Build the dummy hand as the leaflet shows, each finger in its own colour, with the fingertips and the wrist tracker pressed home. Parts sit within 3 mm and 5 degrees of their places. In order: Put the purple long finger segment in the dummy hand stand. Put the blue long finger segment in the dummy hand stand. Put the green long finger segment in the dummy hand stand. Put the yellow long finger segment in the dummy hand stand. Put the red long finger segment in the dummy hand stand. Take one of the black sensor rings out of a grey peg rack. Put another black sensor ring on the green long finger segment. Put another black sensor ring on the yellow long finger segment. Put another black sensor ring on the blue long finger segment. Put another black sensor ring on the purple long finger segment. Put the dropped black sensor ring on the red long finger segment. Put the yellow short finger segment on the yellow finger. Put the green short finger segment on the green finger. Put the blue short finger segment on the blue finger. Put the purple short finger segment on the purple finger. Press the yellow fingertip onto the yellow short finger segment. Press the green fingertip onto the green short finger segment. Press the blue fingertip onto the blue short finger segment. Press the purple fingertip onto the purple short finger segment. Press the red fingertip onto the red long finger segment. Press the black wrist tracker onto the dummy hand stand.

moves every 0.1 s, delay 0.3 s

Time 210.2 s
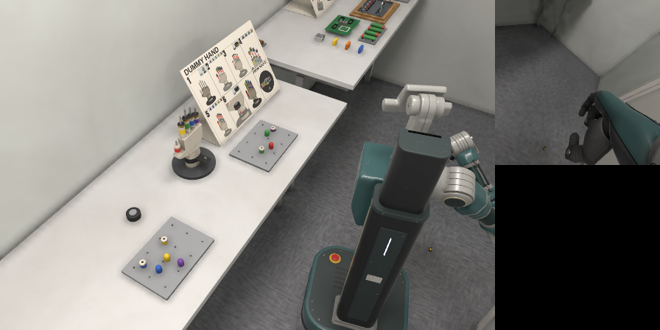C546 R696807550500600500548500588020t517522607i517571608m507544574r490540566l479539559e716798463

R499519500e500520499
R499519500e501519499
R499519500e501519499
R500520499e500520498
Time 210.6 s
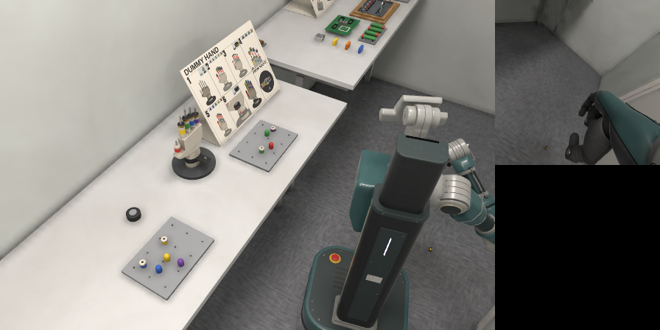C546 R695816550500600500548500588020t517522607i517571608m507544574r490540566l479539559e716806463

R500520499e500521498
R499519500e500521500
R499519500e501520500
R499521500e500521499
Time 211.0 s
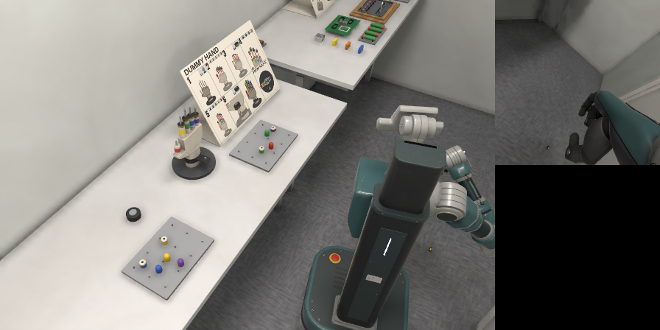C546 R695823550500600500548500588020t517522607i517571608m507544574r490540566l479539559e716815463

R499521499e500521498
R499520500e500521499
R500519500e501520499
R500519500e500520500
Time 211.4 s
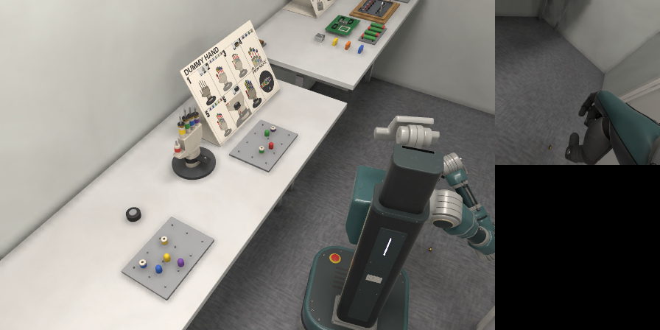C546 R695833550500600500548500588020t517522607i517571608m507544574r490540566l479539559e716824463

R499519499e500520499
R499519500e500520499
R499519500e500520499
R499520500e500520499
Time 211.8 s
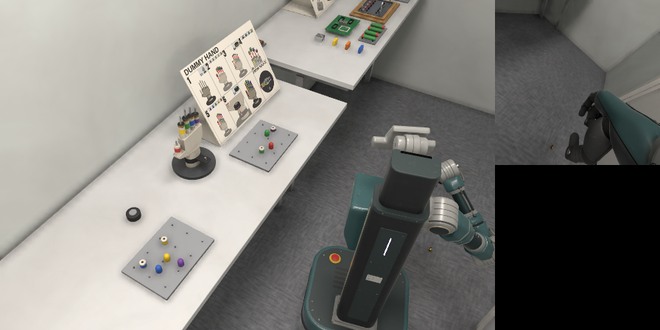C546 R695842550500600500548500588020t517522607i517571608m507544574r490540566l479539559e716832463

R499520499e501520499
R500520499e501521499
R500520500e500522500
R499521500e500522499
